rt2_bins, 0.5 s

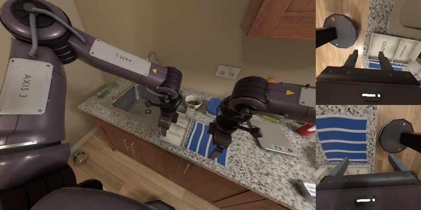R 435 -104 151, 0 0 -100, -100 0 0, 110. L 434 108 152, 0 0 -100, 100 0 0, 56. Base. Head 22 42. Camera 134 32 588, 69 28 -67, 37 -93 0

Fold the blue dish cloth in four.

0 128 127 128 128 128 128 0 128 127 128 128 128 128 125 193 68 116 128 128
